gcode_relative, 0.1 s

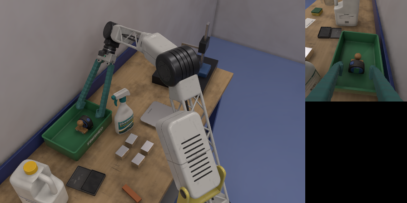R 693 448 90, -46 46 -76, 71 70 0, 96. Camera -412 449 1224, 68 -20 -71, -27 -96 2

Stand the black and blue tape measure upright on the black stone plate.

G91 G1 X-5.5 Y6.4 Z-10.9
